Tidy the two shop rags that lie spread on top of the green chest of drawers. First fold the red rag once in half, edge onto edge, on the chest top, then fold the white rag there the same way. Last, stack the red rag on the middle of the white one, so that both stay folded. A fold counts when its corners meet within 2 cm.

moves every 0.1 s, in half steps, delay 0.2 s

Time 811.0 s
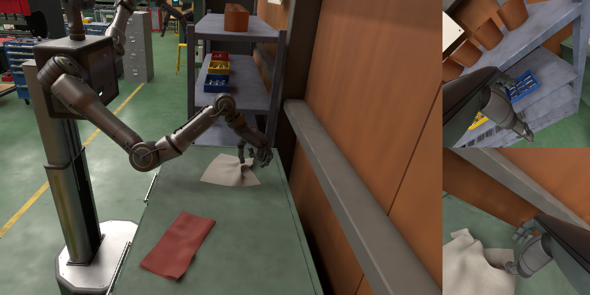C528 R536637482501600500598499480056t518519648i528593649m508593649r488548579l474546571e440630472 L439554675500600500400500502114t518513647i525376648m505375649r485375645l467377622e355524735

hold
hold
hold
R497502517500498500500t500504500i500497500m500497500
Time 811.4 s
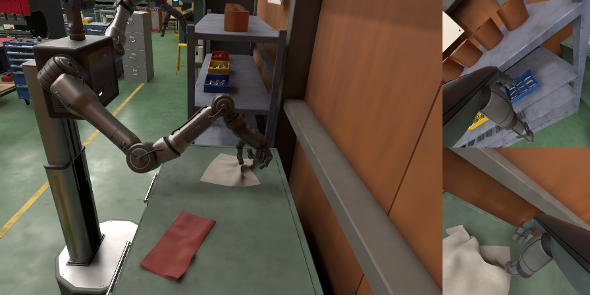C528 R535636479501600500598499480056t518519648i528593649m508593649r488548579l474546571e439630469 L439554675500600500400500502114t518513647i525376648m505375649r485375645l467377622e354524735

R498506538t500506500i500493500m500493500
R498510567500496500500i500495500m500495500
R501514586500494500500t500505500i500495500m500495500
R499516602t500505500i500496500m500496500
R498518609500494500500t500503499i500499500m500498500
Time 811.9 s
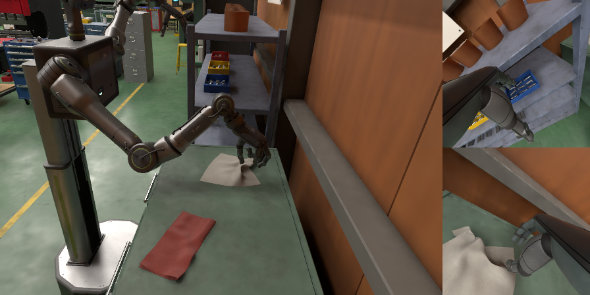C528 R535637484501600500598499481045t518524648i528587649m508587649r488548579l474546571e439631473 L439553674500600500400500502114t518513647i525376648m505375649r485375645l467377622e354524735

R498518614500494500500t501511498i499495499m500495499r500501497l501500498
R499520611500494500500t500501500i500499500m500499500r500501500l501500500
R500524604500494500500t500507499i500496500m500497499r500500499l500500499
R500530589t499496501i501501501m500501501r500500502l500500501
